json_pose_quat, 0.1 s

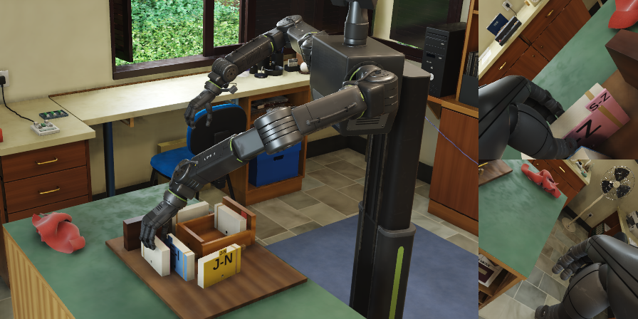R 409 -405 1079, 0 0 -100, 97 26 0, 42, tips 13 12 105, 17 66 106, 3 67 105, -10 67 102, -23 69 92. L 639 156 963, 0 0 -100, -96 -27 0, 22, tips 13 -21 105, 18 -55 106, 4 -55 105, -10 -54 102, -23 -59 92. Base. Camera 823 1683 1835, -24 -89 -38, -97 25 3
{"right": {"position": [0.409, -0.405, 1.079], "rotation": [0.001, 0.609, 0.793, 0.001], "gripper": 0.042, "thumb": [0.013, 0.012, 0.105], "index": [0.017, 0.066, 0.106], "middle": [0.003, 0.067, 0.105], "ring": [-0.010, 0.067, 0.102], "little": [-0.023, 0.069, 0.092]}, "left": {"position": [0.639, 0.156, 0.963], "rotation": [0.001, 0.796, -0.605, 0.001], "gripper": 0.022, "thumb": [0.013, -0.021, 0.105], "index": [0.018, -0.055, 0.106], "middle": [0.004, -0.055, 0.105], "ring": [-0.010, -0.054, 0.102], "little": [-0.023, -0.059, 0.092]}, "base": [0.000, 0.000, 0.000]}

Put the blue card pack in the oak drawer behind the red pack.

{"right": {"index": [0.017, 0.065, 0.106], "middle": [0.003, 0.067, 0.106]}, "left": {"position": [0.639, 0.156, 0.962], "gripper": 0.007, "thumb": [0.013, -0.026, 0.104], "index": [0.018, -0.053, 0.105], "middle": [0.004, -0.054, 0.105], "ring": [-0.010, -0.053, 0.102], "little": [-0.023, -0.053, 0.092]}}
